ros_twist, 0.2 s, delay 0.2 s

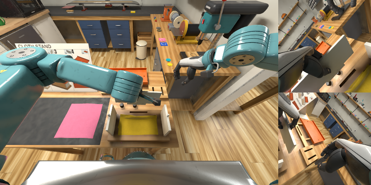R 446 -192 211, -1 0 -100, 90 43 -1, 24, tips 15 28 124, 24 66 125, 6 67 125. L 397 11 148, 2 5 -100, -99 13 -1, 4, tips 16 -35 124, 24 -55 125, 7 -52 125. Base. Head 0 53. Camera 140 0 520, 60 0 -80, 0 -100 0

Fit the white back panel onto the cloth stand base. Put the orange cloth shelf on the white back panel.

right_twist: {linear: {x: 0.000, y: 0.000, z: 0.000}, angular: {x: 0.00, y: 0.00, z: 0.00}}
right_gripper: {position: 0.026}
right_thumb: {thumb_x: 0.000, thumb_y: 0.000, thumb_z: 0.000}
right_index: {index_x: 0.000, index_y: 0.000, index_z: 0.000}
right_middle: {middle_x: 0.000, middle_y: 0.000, middle_z: 0.000}
left_twist: {linear: {x: -0.015, y: -0.005, z: -0.028}, angular: {x: 0.00, y: 0.00, z: 0.00}}
left_gripper: {position: 0.000}
left_thumb: {thumb_x: 0.000, thumb_y: 0.000, thumb_z: 0.000}
left_index: {index_x: 0.000, index_y: 0.000, index_z: 0.000}
left_middle: {middle_x: 0.000, middle_y: 0.000, middle_z: 0.000}
cmd_vel: {linear: {x: 0.000, y: 0.000}, angular: {z: 0.00}}
head: {pan: 0.00, tilt: 0.00}
